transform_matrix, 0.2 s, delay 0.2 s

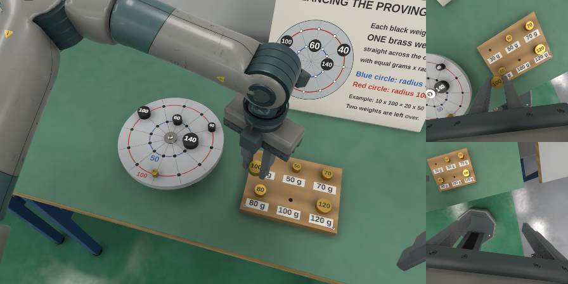R 476 -231 306, 0 0 -100, 0 -100 0, 128. L 560 96 126, 1 -1 -100, 0 -100 1, 29. Base. Camera 260 -47 721, 42 35 -84, 62 -79 -2
right matrix: 1.000 0.000 -0.002 0.476 0.000 -1.000 0.002 -0.231 -0.002 -0.002 -1.000 0.306; gripper: 0.128
left matrix: 1.000 0.002 0.007 0.560 0.002 -1.000 -0.006 0.096 0.007 0.006 -1.000 0.126; gripper: 0.029
base: 0.000 0.000 0.000

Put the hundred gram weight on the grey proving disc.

right matrix: 1.000 0.000 -0.003 0.476 0.000 -1.000 0.001 -0.231 -0.003 -0.001 -1.000 0.306
left matrix: 1.000 0.002 0.000 0.526 0.002 -1.000 -0.001 0.193 0.000 0.001 -1.000 0.123; gripper: 0.019
base: 0.000 0.000 -0.001
